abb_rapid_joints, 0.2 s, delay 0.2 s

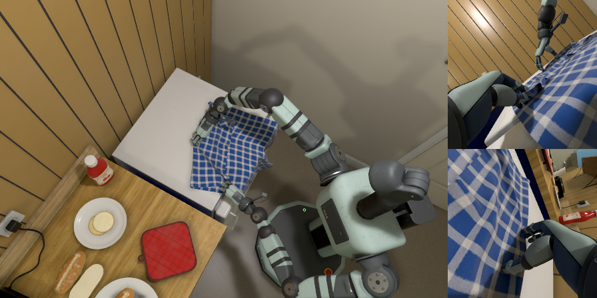R joints 130 49 -35 77 -47 -21 -77, 463 -545 14, 18 -17 -97, 77 63 4, 73, tips 13 -3 105, 18 83 105, 3 81 105, -10 78 102. L joints 53 -3 84 84 -16 28 -115, 421 -295 16, 25 -64 -72, -50 55 -67, 0, tips 12 -40 104, 21 -44 106, 4 -37 104, -11 -38 102. Torso joints 706. Camera 609 90 1417, -15 -36 -92, -96 28 5
T_ROB_R: MoveAbsJ [129.7,49.4,-35.1,76.6,-46.8,-20.5,-77.4], vmax, fine, tool0;
T_ROB_R: g_MoveTo 73.2;
T_ROB_R: Set_thumb [13.0,-3.4,104.6];
T_ROB_R: Set_index [17.5,83.4,105.3];
T_ROB_R: Set_middle [3.4,81.4,105.1];
T_ROB_R: Set_ring [-10.4,77.5,102.3];
T_ROB_L: MoveAbsJ [53.4,-2.8,84.4,84.0,-15.8,27.7,-114.7], vmax, fine, tool0;
T_ROB_L: g_MoveTo 0.0;
T_ROB_L: Set_thumb [12.4,-40.3,104.1];
T_ROB_L: Set_index [21.0,-43.9,106.1];
T_ROB_L: Set_middle [3.9,-36.9,103.6];
T_ROB_L: Set_ring [-10.7,-38.0,102.5];
Set_torso [705.8];

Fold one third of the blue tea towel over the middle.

T_ROB_R: MoveAbsJ [128.8,49.7,-33.7,74.7,-45.7,-20.9,-75.7], vmax, fine, tool0;
T_ROB_R: g_MoveTo 72.4;
T_ROB_R: Set_thumb [13.0,-2.8,105.0];
T_ROB_R: Set_index [17.4,83.4,105.3];
T_ROB_R: Set_middle [3.4,81.0,105.1];
T_ROB_R: Set_ring [-10.4,77.8,102.3];
T_ROB_L: MoveAbsJ [54.6,-5.3,85.2,77.8,-13.7,24.4,-112.2], vmax, fine, tool0;
T_ROB_L: g_MoveTo 0.5;
T_ROB_L: Set_thumb [14.9,-57.5,96.4];
T_ROB_L: Set_index [15.7,-28.2,99.4];
T_ROB_L: Set_middle [4.0,-34.0,102.0];
T_ROB_L: Set_ring [-10.7,-38.8,102.4];
